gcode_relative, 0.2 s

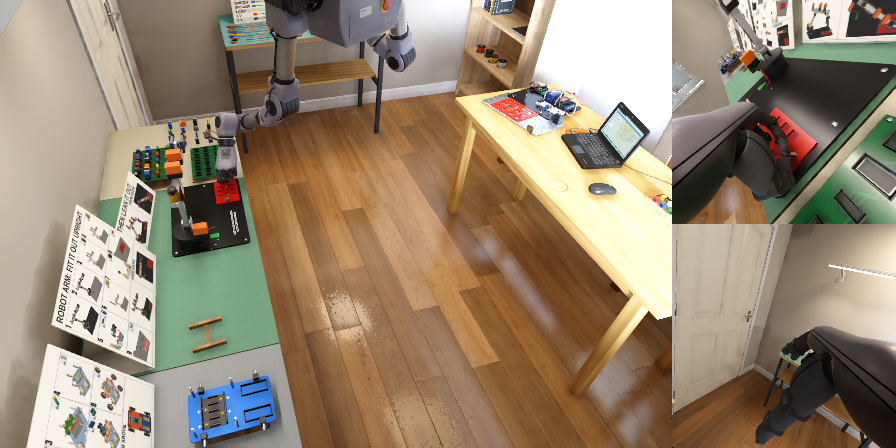R 473 -277 1247, 43 27 -86, 90 -22 38, 96, tips 15 -12 123, 26 105 124, 5 106 125, -16 106 122, -40 102 103. L 292 381 843, 1 1 -100, 70 -71 0, 1, tips 16 -34 108, 22 -55 110, 5 -45 63, -12 -43 56, -28 -41 51. Base. Camera -991 1092 1947, 51 -52 -69, -72 -70 0

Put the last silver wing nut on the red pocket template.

T2 G91 G1 X0.0 Y0.0 Z0.0 A0.0 B0.0 C0.0 S4.1
T2 M100 (thumb) 0.0 2.6 0.2
T2 M100 (index) 0.0 -3.2 0.0
T2 M100 (middle) 0.0 0.5 1.5
T2 M100 (little) -0.1 0.5 1.0
